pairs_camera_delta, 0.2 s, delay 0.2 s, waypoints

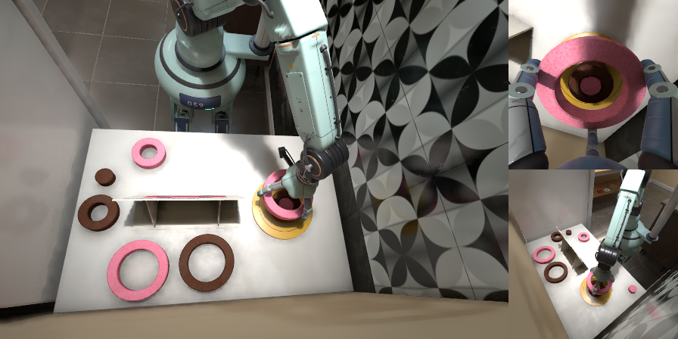R 101 71 763, -17 39 91, 98 2 17, 142, tips 0 -84 145, 70 38 147, -69 38 147. Base. Camera 792, 17 -39 -91

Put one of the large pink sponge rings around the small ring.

position x=+6 y=+20 z=+2 rotation rx=-0.3 ry=+0.1 rz=-0.1 grip=-12 thumb thumb_x=+1 thumb_y=+11 thumb_z=+4 index index_x=-9 index_y=-8 index_z=+4 middle middle_x=+8 middle_y=-8 middle_z=+3 | base forward=-1 left=+0 turn_left=+0.0
